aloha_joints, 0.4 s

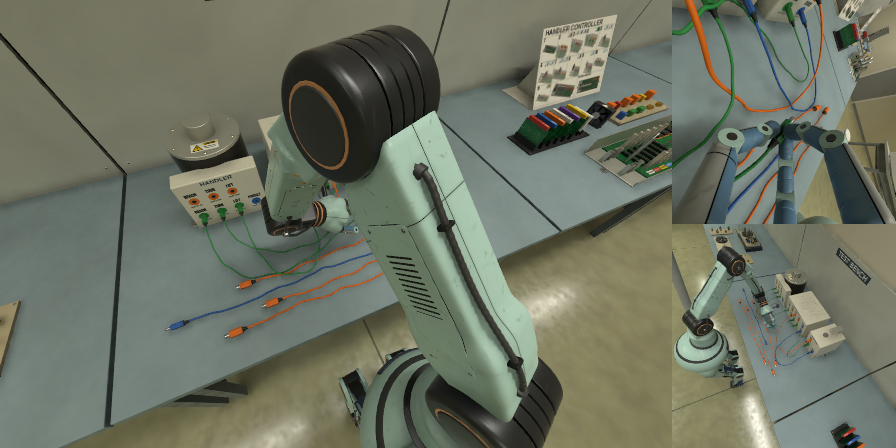R joints -22 32 118 114 -65 35, 415 -38 99, 14 -81 -57, -80 -43 41, 9, tips 0 -14 147, 7 4 144, -11 9 147. Torso joints 280. Base. Head -22 55. Camera 39 183 669, 53 -22 -82, -38 -93 0
[-0.386, 0.553, 2.054, 1.993, -1.140, 0.612, 0.06, 0.000, -0.014, 0.147, 0.007, 0.004, 0.144, -0.011, 0.009, 0.147, 0.280, 0.000, 0.000, 0.000, -0.385, 0.961]

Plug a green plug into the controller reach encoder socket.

[-0.412, 0.431, 2.170, 1.812, -1.064, 0.563, 0.00, 0.000, -0.010, 0.145, 0.006, 0.004, 0.144, -0.007, 0.004, 0.144, 0.280, 0.000, 0.000, 0.000, -0.385, 0.961]
